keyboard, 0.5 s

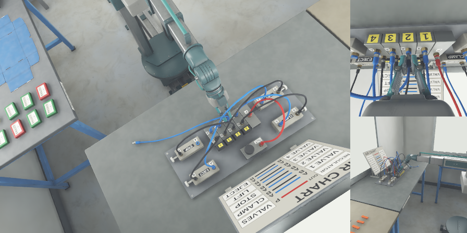R 32 982 322, 29 82 -49, 86 0 51, 12. Base. Camera 1066, -18 93 32, 98 19 0

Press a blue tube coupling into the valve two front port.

> d1 f15 s2 x12
